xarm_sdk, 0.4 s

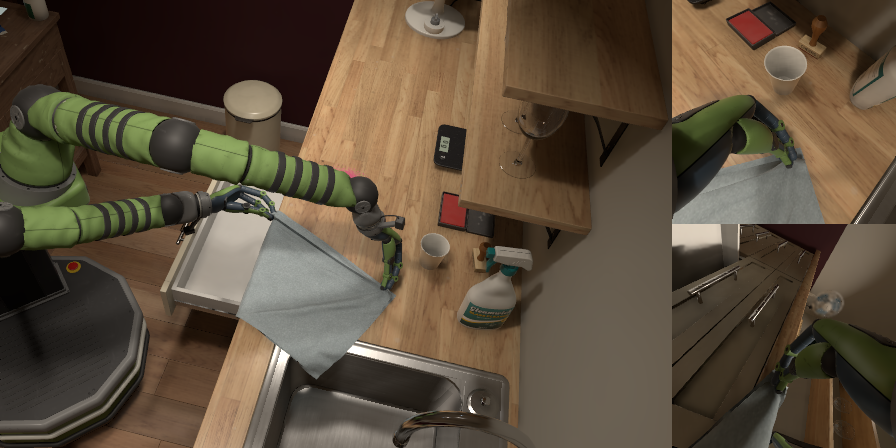R 367 632 900, 73 66 -17, -67 74 0, 0, tips 11 32 146, 21 37 142, 6 46 146. L 698 756 938, 55 -26 -79, 27 -84 47, 0, tips 11 -34 146, 23 -38 142, 5 -44 145. Camera 1200 161 2098, -48 40 -79, 54 84 10
right.set_servo_cartesian([366.8, 631.9, 899.8, -179.1, 80.0, -136.7])
right.set_gripper_position(0)
right.move_thumb(11.1, 32.1, 145.7)
right.move_index(21.4, 37.1, 142.4)
right.move_middle(5.8, 45.7, 146.0)
left.set_servo_cartesian([697.8, 756.5, 937.9, 149.6, -22.9, 30.7])
left.set_gripper_position(0)
left.move_thumb(11.5, -34.1, 145.6)
left.move_index(22.9, -37.7, 142.4)
left.move_middle(4.6, -44.4, 144.9)

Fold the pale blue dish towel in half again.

right.set_servo_cartesian([367.5, 632.7, 898.3, -179.3, 80.0, -136.9])
right.set_gripper_position(2)
right.move_thumb(15.6, 46.1, 144.8)
right.move_index(20.4, 33.6, 140.4)
right.move_middle(5.4, 35.8, 141.3)
left.set_servo_cartesian([698.4, 757.7, 937.4, 149.6, -22.8, 30.7])
left.set_gripper_position(2)
left.move_thumb(17.4, -64.8, 140.6)
left.move_index(16.8, -24.7, 134.6)
left.move_middle(5.0, -31.6, 137.9)
